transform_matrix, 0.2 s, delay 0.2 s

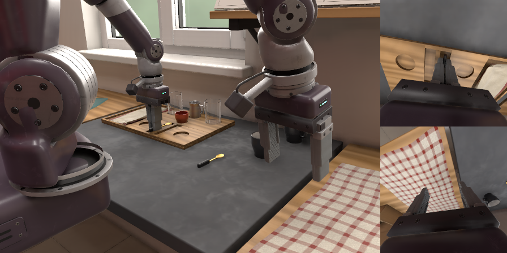R 337 -379 933, 21 -2 -98, 9 100 0, 75. L 487 150 828, 0 0 -100, -6 100 0, 7. Base. Camera -95 -594 1161, 66 67 -34, 70 -71 -4
right matrix: -0.974 0.094 0.207 0.337 0.092 0.996 -0.022 -0.379 -0.208 -0.002 -0.978 0.933; gripper: 0.075
left matrix: -0.998 -0.056 0.001 0.487 -0.056 0.998 -0.001 0.150 -0.001 -0.001 -1.000 0.828; gripper: 0.007
base: 0.000 0.000 0.000

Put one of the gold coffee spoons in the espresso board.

right matrix: -0.974 0.094 0.207 0.337 0.092 0.996 -0.022 -0.379 -0.209 -0.003 -0.978 0.933
left matrix: -0.998 -0.056 0.000 0.486 -0.056 0.998 0.000 0.149 0.000 0.000 -1.000 0.827; gripper: 0.022
